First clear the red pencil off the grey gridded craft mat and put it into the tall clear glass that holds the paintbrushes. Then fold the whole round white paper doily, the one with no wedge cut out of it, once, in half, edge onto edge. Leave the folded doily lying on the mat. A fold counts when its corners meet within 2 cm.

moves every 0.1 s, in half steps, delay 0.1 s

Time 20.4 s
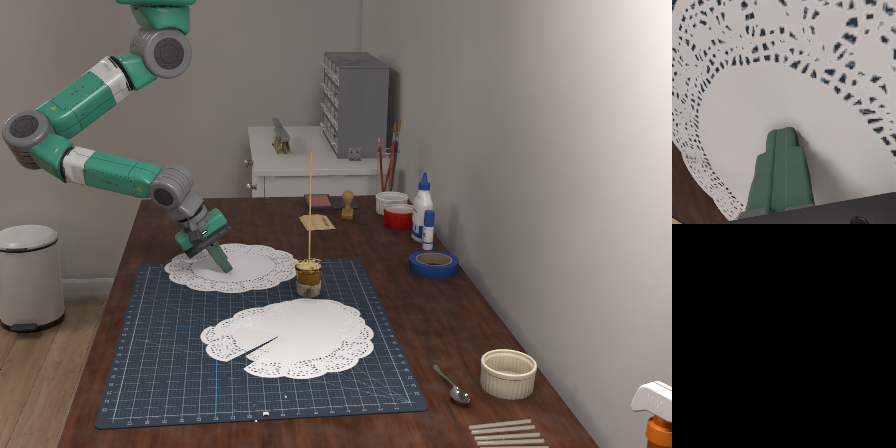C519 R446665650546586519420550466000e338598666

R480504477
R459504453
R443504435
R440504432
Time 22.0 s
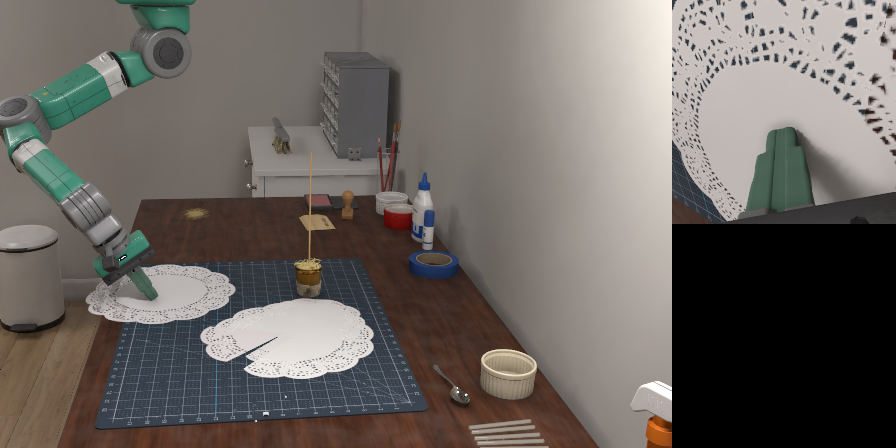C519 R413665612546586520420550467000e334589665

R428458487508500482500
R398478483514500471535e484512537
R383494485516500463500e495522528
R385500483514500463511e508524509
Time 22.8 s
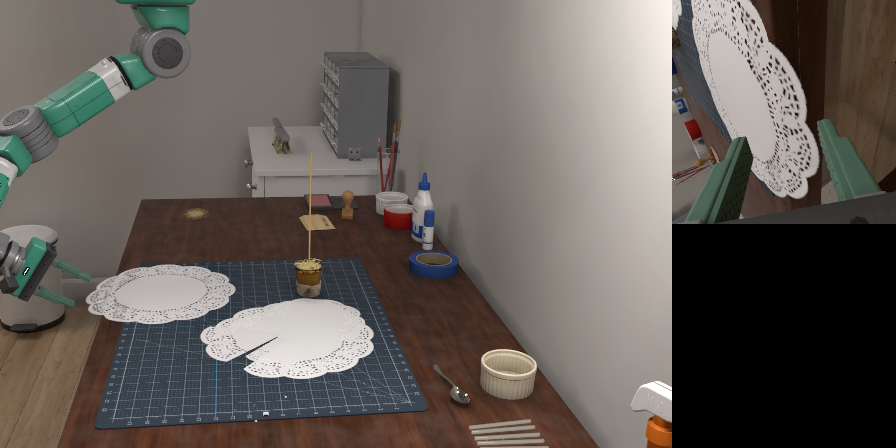C519 R377661606578553533451585480050e335595668

R497534501508500482500e562522451
Re528508478
hold
hold
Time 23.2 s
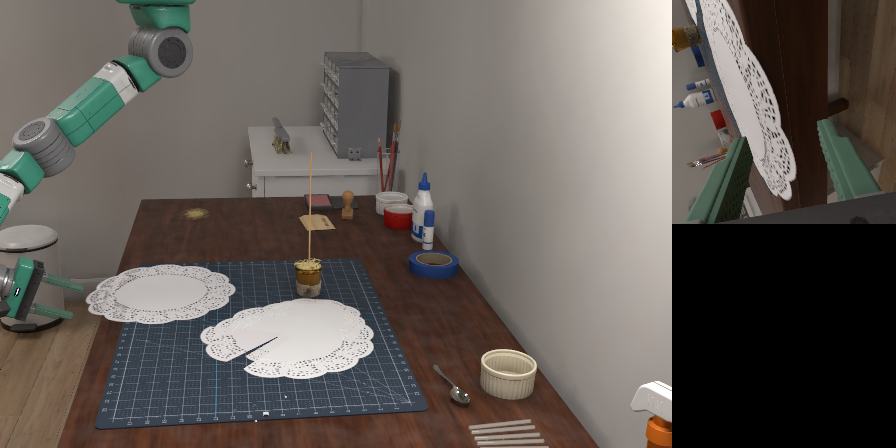C519 R376667606584542535461591484050e347600658

hold
hold
R515502507
R532504512
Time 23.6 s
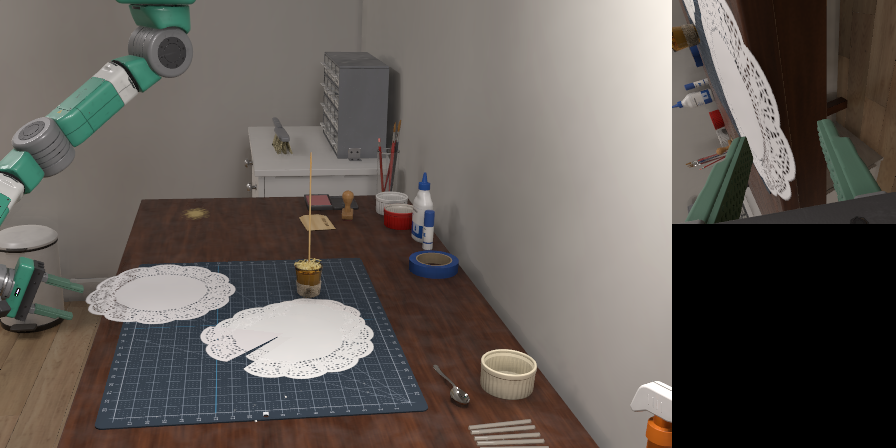C519 R376667606584542535461591484050e347600658

R540502519
R541500518
R537500516
R532502512
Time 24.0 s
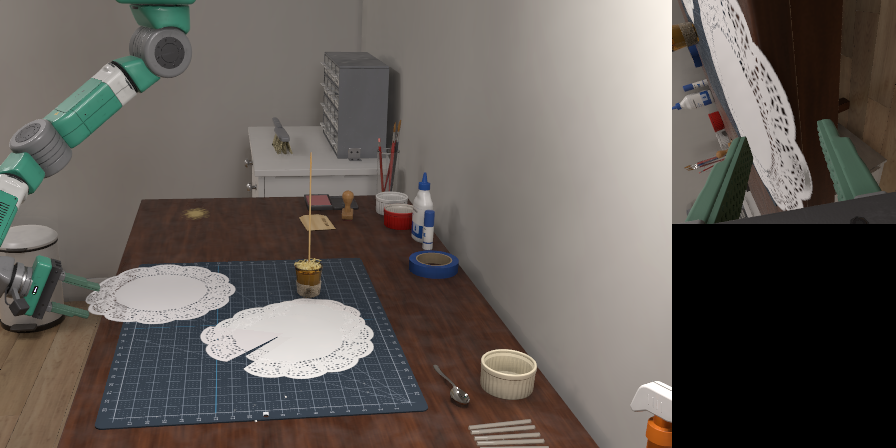C519 R384667610583543535460590484050e343602665

R519500506
hold
hold
hold
R500502500500500500460
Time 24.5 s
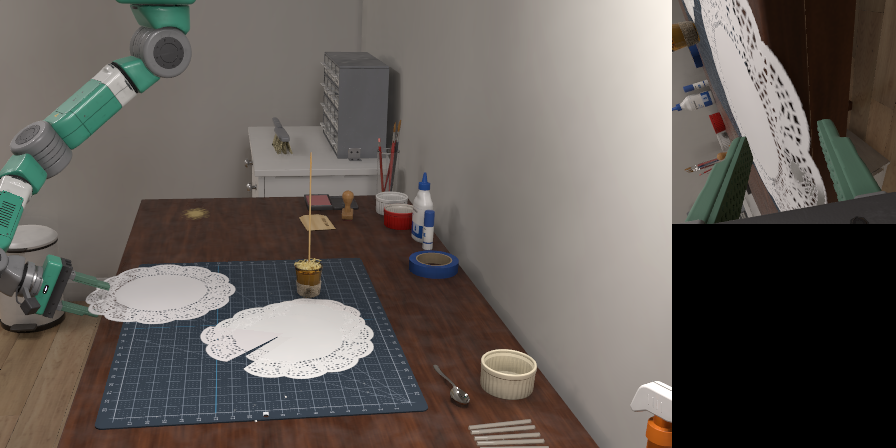C519 R388667611583542535461591484050e342604668

R500502500500500500460
R500500500500500500460
R500500500500500500471
hold
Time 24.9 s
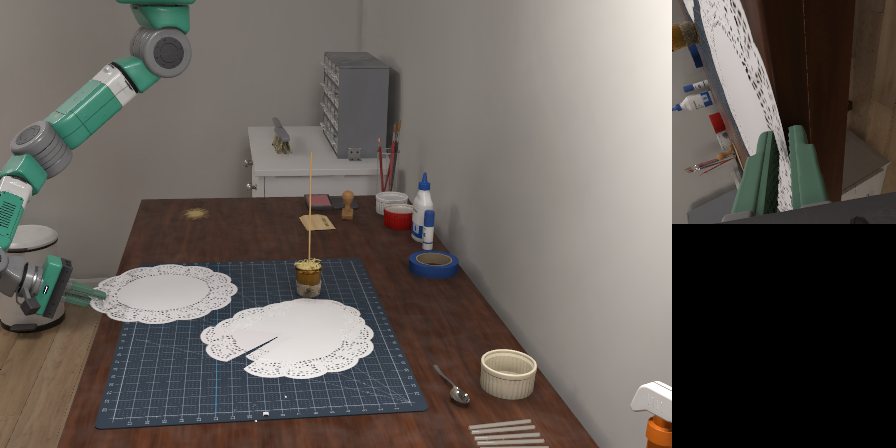C519 R388667611584542535461591484010e342604668

R500500500
hold
hold
R508468502499500504500e474484517
R519434506498502508500e451470534
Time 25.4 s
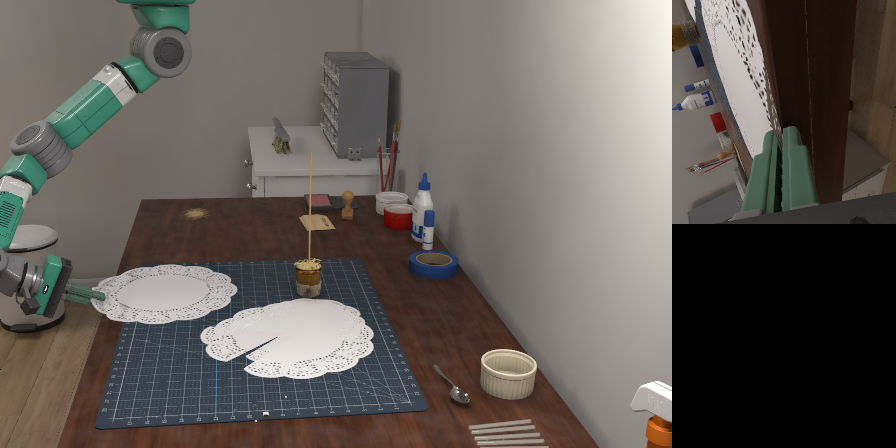C519 R388667611584542535461591484002e342604668

R528414511491502520500
R537414516487500534500
R541424518481500544500
R537436516479500550500e451410509
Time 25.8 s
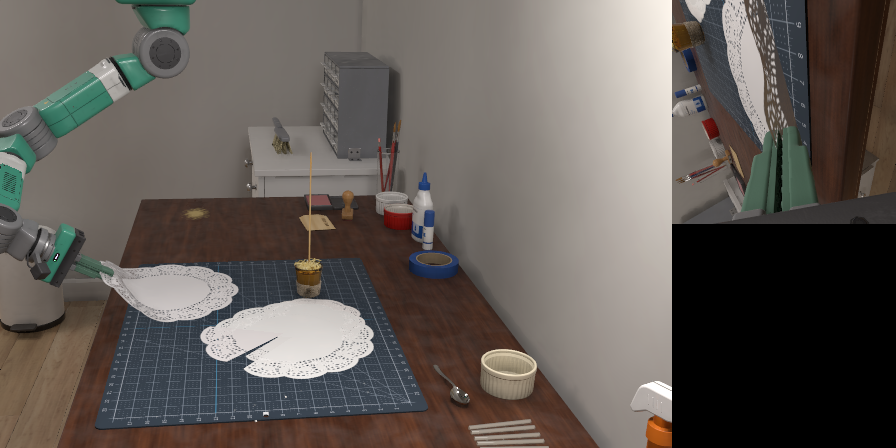C519 R393652613576556532448583479002e331595676

R535448516478500554500e464402488
R535454514477500556500
R535464514477500556500
R534470513477498556500
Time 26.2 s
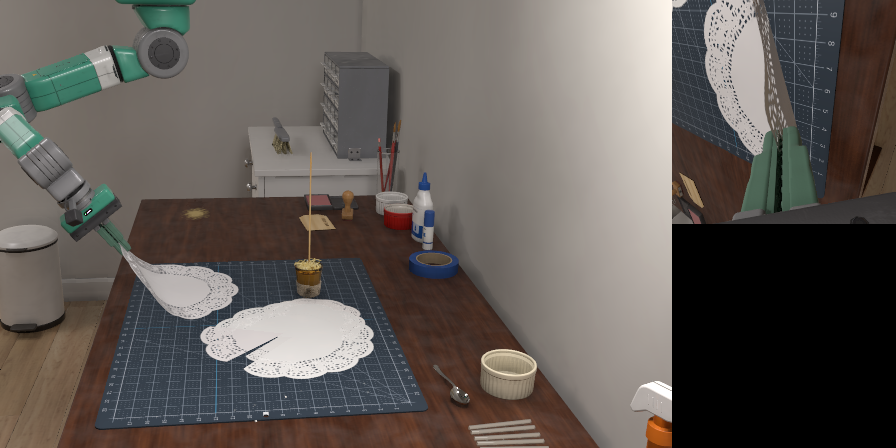C519 R400641616549584521422554469002e323576674

R532476512477498556500
R532480512478500554500
R532486512477500556500
R532490512477500556500
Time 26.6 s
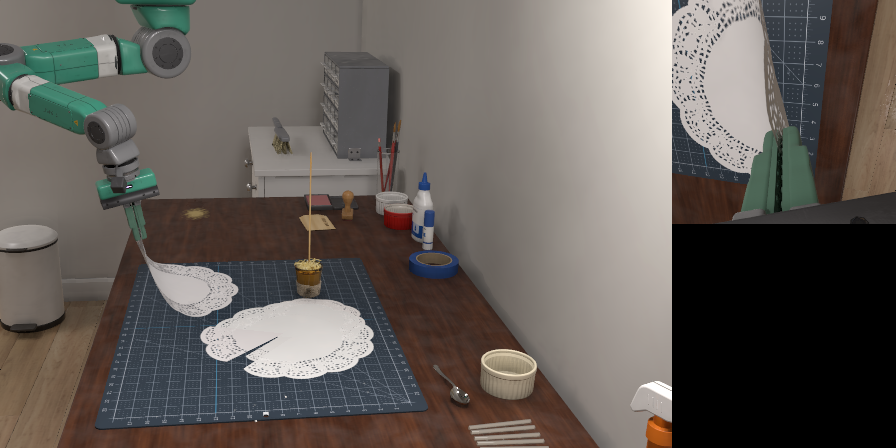C519 R407636619513599505408514462002e328559661

R532496512477500556500e607454398
R530502512477500556500e625468400
R529506509477500556500e642488408
R530510512477500558500e651506417
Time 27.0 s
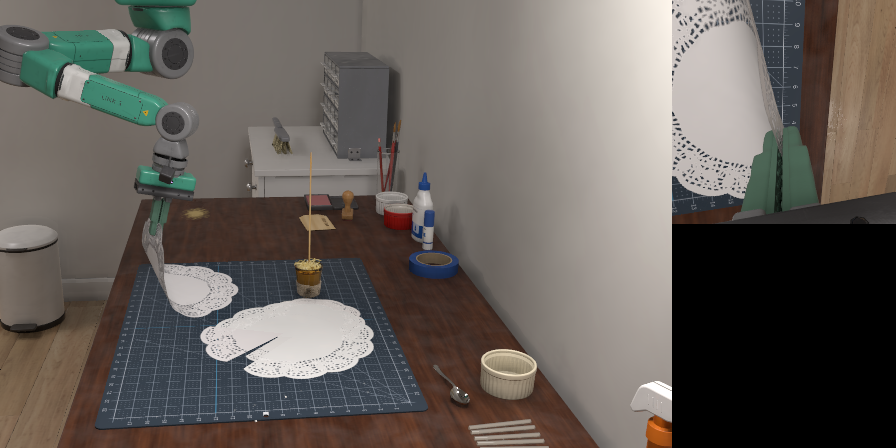C519 R414635622473596489411471464002e349549641

R531518514479500556500e672508430
R535524516479500556500e691504445
R545534517477500556500e707520465
R555546524479500552500e708540488
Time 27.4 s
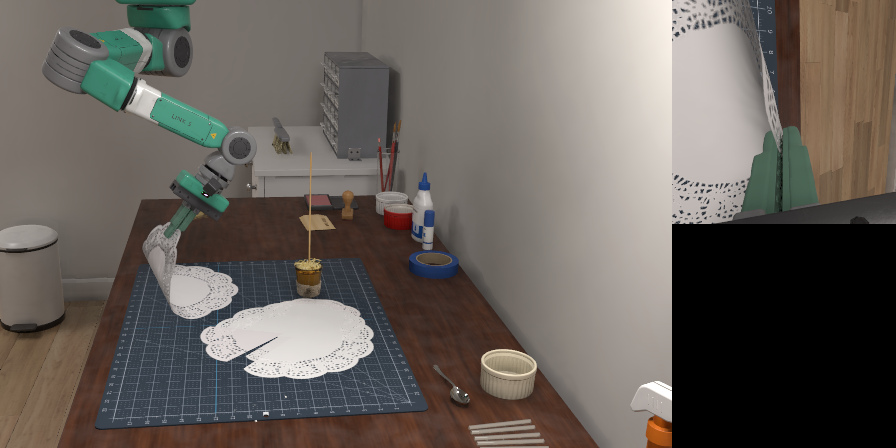C519 R420638624438575475431433471002e383550626

R561554526484500541500e686550510
R560554524489500528500
R548550520495500515500
R538544519
